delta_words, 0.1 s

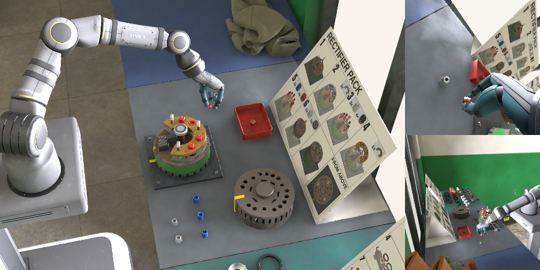R 0 1250 1173, -7 97 -24, 96 0 -26, 4, tips 13 27 104, 13 51 105, 5 37 57. Base. Camera 1279, -2 76 65, 100 2 0

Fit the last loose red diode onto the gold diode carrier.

R left 1 down 1 near 1 tipnear 7 ccw 7 tipleft 2 close 4t500504499i501495498m500500500
